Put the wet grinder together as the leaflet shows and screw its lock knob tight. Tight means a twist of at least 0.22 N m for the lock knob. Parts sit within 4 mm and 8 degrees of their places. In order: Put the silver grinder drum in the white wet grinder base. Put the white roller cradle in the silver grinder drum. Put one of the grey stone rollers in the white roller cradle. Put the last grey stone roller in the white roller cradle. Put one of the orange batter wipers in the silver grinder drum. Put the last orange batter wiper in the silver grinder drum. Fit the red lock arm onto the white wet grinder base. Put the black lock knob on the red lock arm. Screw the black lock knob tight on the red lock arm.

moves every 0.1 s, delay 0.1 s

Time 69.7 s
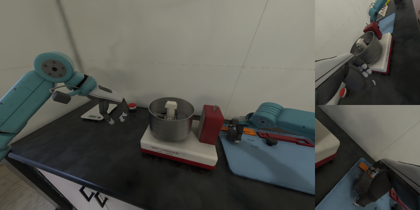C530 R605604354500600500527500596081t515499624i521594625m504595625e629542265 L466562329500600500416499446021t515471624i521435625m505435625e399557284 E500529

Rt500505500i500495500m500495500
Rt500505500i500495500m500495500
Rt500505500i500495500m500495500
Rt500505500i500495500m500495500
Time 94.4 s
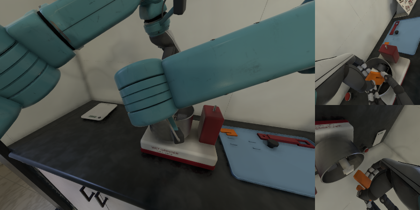C530 R512537332562517577424537553048t515515625i521577625m505577625e569497281 L513527335492599485439484422019t516468623i521435624m505432624e449509289 E500529

L500505500t499507502i501497502m500500501
Lt500498500i501500500m500501500
Ri501498500m500499500 Lt500506502i500497501m500499501
hold
Lt500504501
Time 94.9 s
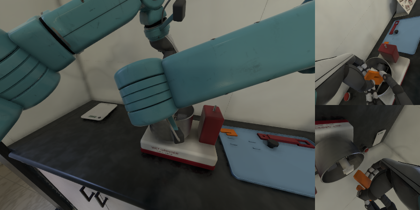C530 R512537332562517577424537553048t515515625i521577625m505577625e569497281 L513529336493599485439484422021t515470624i521434625m504433625e447511290 E500529

Lt500497500i500502500m500502500
Lt500494500i500505500m500505500
hold
Lt500495500i500505500m500505500
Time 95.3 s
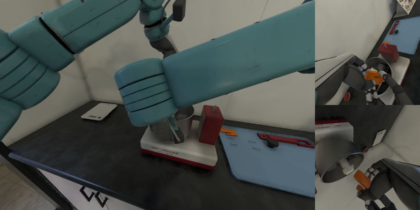C530 R512537332562517577424537553048t515515625i522577625m505578625e569497281 L513529335493599485439484422019t515469625i521436625m504435625e447511290 E500529

Lt500495500i500505500m500505500
Lt500495500i500505500m500505500
Lt500495500i500505500m500505500
Lt500495500i500505500m500505500
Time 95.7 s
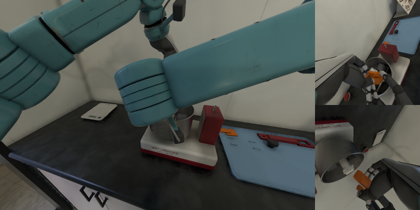C530 R512537332562517577424537553048t515515625i522577625m505578625e569497281 L513529336493599485439484422007t515463625i521441626m504441625e447511290 E500529

Lt500499500i500501500m500501500
Lt501489496i500507497m500503498
Lt502479491i499513494m500506496
Lt503473487i499517492m500509495
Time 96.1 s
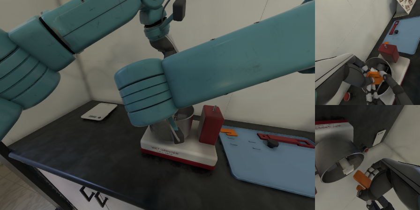C530 R512537332562517577424537553048t515515625i522577625m505578625e568497281 L513529335493599485439484422004t516462625i521443625m504443625e447511290 E500529

Lt503475488
Li498517493m501509496
R500500500 Lt503475489
hold
